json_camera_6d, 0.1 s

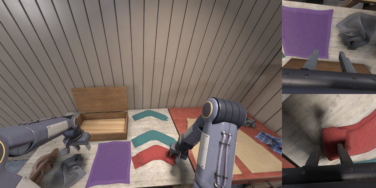R 239 454 682, -10 79 60, -89 -35 31, 42. L -338 319 555, 0 83 56, -100 4 -6, 50. Base. Camera 796, 0 -83 -56
{"right": {"position": [0.239, 0.454, 0.682], "rotation": [-0.451, 0.499, -0.740, -0.886, -0.347, 0.306], "gripper": 0.042}, "left": {"position": [-0.338, 0.319, 0.555], "rotation": [0.069, 0.559, -0.826, -0.998, 0.038, -0.058], "gripper": 0.050}, "base": [0.000, 0.000, 0.000]}

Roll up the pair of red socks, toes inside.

{"right": {"position": [0.243, 0.462, 0.686], "rotation": [-0.448, 0.500, -0.741, -0.886, -0.360, 0.292], "gripper": 0.038}, "left": {"position": [-0.339, 0.319, 0.555], "rotation": [0.069, 0.559, -0.826, -0.998, 0.037, -0.058], "gripper": 0.050}, "base": [0.000, 0.000, 0.000]}
